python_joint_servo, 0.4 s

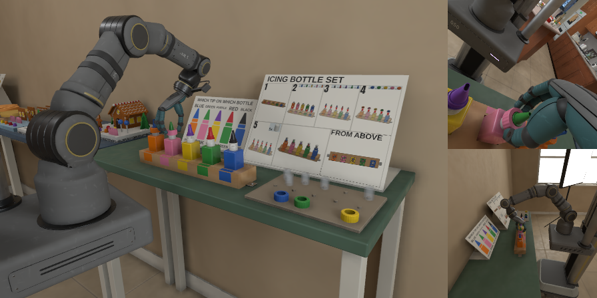R joints -18 37 5 73 18 101 -146, 410 190 118, 0 1 -100, -97 23 0, 32, tips 13 16 104, 20 60 106, 5 62 105. Torso joints 510. Base. Camera -97 -661 329, 62 74 -28, 76 -65 -4
arm.servo_j([-0.312, 0.646, 0.083, 1.271, 0.323, 1.757, -2.543])
arm.gripper.move(0.032)
arm.move_thumb(0.013, 0.016, 0.104)
arm.move_index(0.020, 0.060, 0.106)
arm.move_middle(0.005, 0.062, 0.105)
torso.move(0.510)
base.move(0.000, 0.000, 0.000)

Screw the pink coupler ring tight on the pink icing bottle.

arm.servo_j([-0.353, 0.708, 0.125, 1.184, 0.169, 1.851, -2.732])
arm.gripper.move(0.013)
arm.move_thumb(0.013, 0.021, 0.104)
arm.move_index(0.020, 0.054, 0.106)
arm.move_middle(0.005, 0.056, 0.105)
